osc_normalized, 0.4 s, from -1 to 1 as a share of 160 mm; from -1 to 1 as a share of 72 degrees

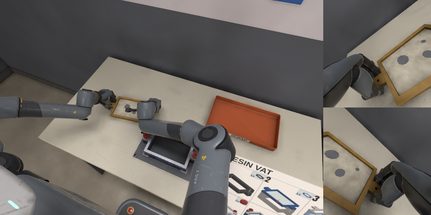R 600 106 877, 0 0 -100, 99 14 0, 25, tips 16 24 124, 25 66 125, 6 66 125, -13 40 66. L 563 345 877, 0 0 -100, -99 -14 0, 25, tips 16 -25 123, 25 -67 125, 6 -67 125, -13 -40 66. Base. Camera 156 -164 1699, 50 24 -83, 39 -92 -3

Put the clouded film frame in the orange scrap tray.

[-0.003, 0.004, 0.218, 0.000, 0.000, 0.007, 0.80, 0.007, 0.051, -0.019, 0.000, -0.039, -0.016, 0.000, -0.042, -0.014, 0.000, 0.000, -0.015, 0.003, -0.001, 0.219, 0.000, 0.000, 0.007, 0.80, 0.008, -0.048, -0.019, 0.000, 0.041, -0.012, 0.000, 0.034, -0.013, 0.000, 0.000, -0.015, 0.000, 0.000, 0.000]
